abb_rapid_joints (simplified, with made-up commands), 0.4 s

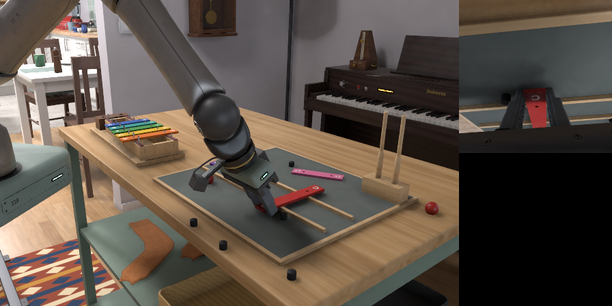R joints -8 43 -15 98 63 38 76, 651 60 825, 31 39 -87, -78 62 0, 27. Torso joints 463. Base. Camera 776 -671 1186, -24 91 -32, 97 26 0
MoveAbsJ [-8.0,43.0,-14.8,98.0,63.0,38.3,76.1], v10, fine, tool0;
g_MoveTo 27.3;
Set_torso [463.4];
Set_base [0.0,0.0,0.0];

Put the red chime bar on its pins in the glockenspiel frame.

MoveAbsJ [-8.5,41.6,-15.5,98.3,61.9,39.2,77.5], v20, fine, tool0;
g_MoveTo 0.2;
